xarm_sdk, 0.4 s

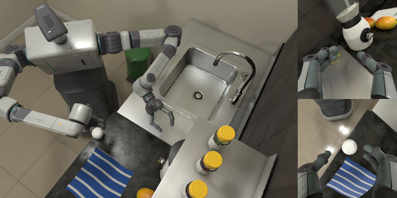R 534 82 132, -14 2 -99, 13 99 0, 81, tips 0 -50 145, 12 48 147, -12 49 147. L 616 440 163, 87 34 -35, 12 -85 -51, 49, tips 0 34 145, 12 -33 146, -12 -32 146. Camera 984 255 1192, -46 12 -88, 21 98 2
right.set_servo_cartesian([533.5, 82.2, 131.6, 179.7, -8.0, 172.7])
right.set_gripper_position(549)
right.move_thumb(0.0, -50.0, 145.3)
right.move_index(11.5, 48.5, 146.6)
right.move_middle(-11.5, 48.6, 146.6)
left.set_servo_cartesian([616.2, 439.9, 163.2, -124.5, -51.6, -40.5])
left.set_gripper_position(333)
left.move_thumb(0.0, 33.9, 145.3)
left.move_index(11.5, -32.7, 146.5)
left.move_middle(-11.5, -32.4, 146.2)

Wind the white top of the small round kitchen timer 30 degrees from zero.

right.set_servo_cartesian([526.0, 74.4, 181.6, 179.9, -8.1, 172.8])
right.set_gripper_position(555)
right.move_thumb(0.0, -50.3, 145.3)
right.move_index(11.5, 48.8, 146.5)
right.move_middle(-11.5, 48.9, 146.6)
left.set_servo_cartesian([616.3, 439.9, 162.9, -124.6, -51.6, -40.4])
left.set_gripper_position(334)
left.move_thumb(0.0, 34.4, 145.3)
left.move_index(11.5, -32.6, 146.4)
left.move_middle(-11.5, -32.5, 146.1)
